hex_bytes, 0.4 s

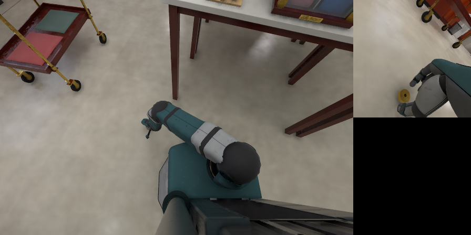R -224 1122 419, 2 100 1, -74 0 67, 27, tips 15 17 124, 15 76 125, 7 43 74. Base. Head 0 66. Camera 1152, 0 91 41, 100 0 0

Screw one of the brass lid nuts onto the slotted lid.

7F77FC8B57F07FB802B7F800800800800800800800800800800800800800800
